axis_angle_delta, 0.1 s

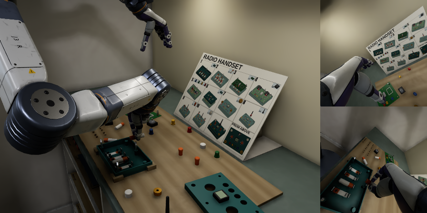R 394 -271 86, 0 0 -100, 16 99 0, 1, tips 15 36 124, 16 60 125, 7 44 63, -10 42 56, -22 41 51. L 582 -113 324, 0 0 -100, -100 0 0, 96, tips 15 12 123, 21 -106 124, 4 -106 125, -13 -107 122, -28 -104 102. Base. Camera 21 -934 509, 53 75 -39, 82 -58 0

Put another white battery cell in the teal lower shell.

right position: -5.6 -3.1 -1.6; rotation: 0.00 0.00 1.00 2.5; gripper: 0.1; thumb: 0.1 1.1 -0.3; index: 0.2 -1.0 -0.3; middle: 0.0 0.0 0.0; ring: 0.0 0.0 0.0; little: 0.0 -0.1 0.0
left position: -0.1 0.0 0.0; rotation: 0.74 -0.67 0.12 0.1
base: 0.0 0.0 0.0
